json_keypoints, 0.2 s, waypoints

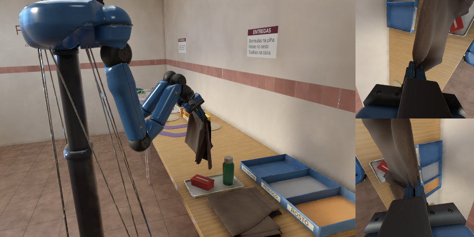R 475 -84 375, 55 -1 -84, 84 -1 55, 9. L 481 79 375, 54 -1 -84, -84 1 -54, 8. Base. Camera 27 -1194 720, 26 92 -28, 96 -29 -4
{"right": {"points": [409.9, -83.1, 475.6, 463.3, -83.9, 367.1, 487.6, -84.1, 383.0]}, "left": {"points": [416.3, 80.1, 475.4, 469.4, 78.9, 366.9, 493.2, 78.6, 382.3]}, "base": [0.0, 0.0, 0.000]}

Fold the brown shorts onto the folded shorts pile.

{"right": {"points": [408.2, -85.9, 476.3, 463.6, -86.5, 369.1, 484.7, -86.7, 383.0]}, "left": {"points": [414.4, 77.5, 477.2, 469.0, 76.2, 369.6, 490.4, 75.9, 383.5]}, "base": [-0.7, -101.3, -0.002]}
